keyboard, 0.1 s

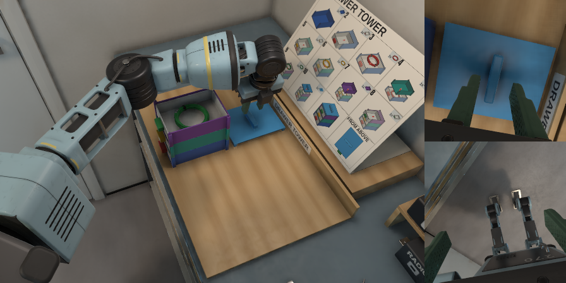R -99 456 25, 0 100 0, -25 0 -97, 110. L 111 723 702, -8 98 19, 92 0 38, 36. Camera 1644, 0 78 63, 100 0 0

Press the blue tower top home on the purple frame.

L> f4
